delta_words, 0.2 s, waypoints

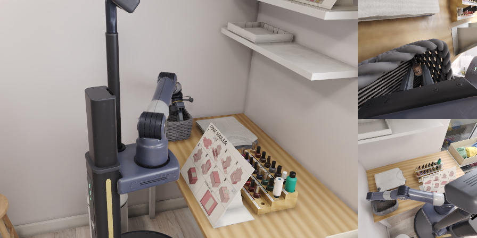R 55 955 1904, 19 78 -59, 24 -62 -75, 23. Base. Camera 1034, 2 44 90, 100 -4 0

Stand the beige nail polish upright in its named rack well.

R right 3 down 14 tipaway 0 B500500500
